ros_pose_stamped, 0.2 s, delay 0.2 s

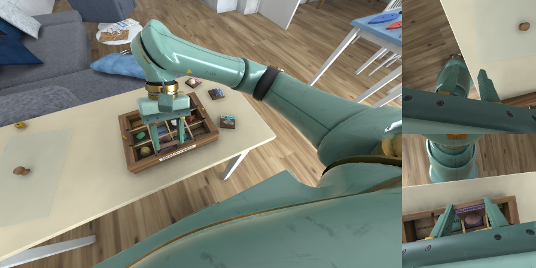R 371 -14 905, -44 21 -87, -5 96 26, 55. L 320 422 977, 0 -1 -100, 84 -54 0, 36. Base. Camera 185 -27 1229, 46 -20 -86, -40 -92 0
right_pose: {position: {x: 0.3707, y: -0.0136, z: 0.9048}, orientation: {x: 0.055, y: -0.967, z: -0.122, w: 0.219}}
right_gripper: {position: 0.0551}
left_pose: {position: {x: 0.3203, y: 0.4220, z: 0.9771}, orientation: {x: 0.877, y: 0.481, z: -0.002, w: 0.003}}
left_gripper: {position: 0.0355}
base: {forward: 0.0000, left: 0.0000, turn_left: 0.000}

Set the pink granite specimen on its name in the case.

right_pose: {position: {x: 0.3799, y: -0.0019, z: 0.9038}, orientation: {x: 0.019, y: -0.992, z: -0.073, w: 0.103}}
right_gripper: {position: 0.0452}
left_pose: {position: {x: 0.3202, y: 0.4222, z: 0.9771}, orientation: {x: 0.877, y: 0.481, z: -0.002, w: 0.003}}
base: {forward: -0.0001, left: 0.0000, turn_left: 0.000}
